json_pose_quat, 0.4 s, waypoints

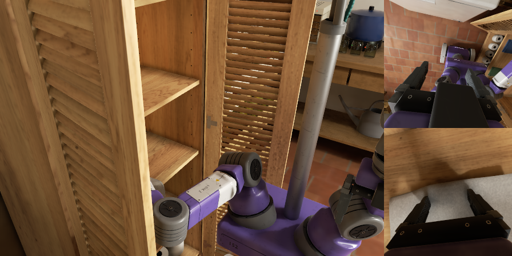R 225 -600 803, 0 -52 -85, -100 -1 1, 90. L 289 201 1164, 0 0 -100, 0 -100 0, 94. Camera 800 161 1610, -71 -48 -51, -56 83 0
{"right": {"position": [0.225, -0.600, 0.803], "rotation": [0.192, 0.685, -0.676, 0.189], "gripper": 0.090}, "left": {"position": [0.289, 0.201, 1.164], "rotation": [0.001, 1.000, 0.000, 0.000], "gripper": 0.094}}

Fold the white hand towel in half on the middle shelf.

{"right": {"position": [0.224, -0.632, 0.798], "rotation": [0.203, 0.684, -0.673, 0.195]}, "left": {"position": [0.290, 0.200, 1.164], "rotation": [0.000, 1.000, 0.000, 0.000]}}
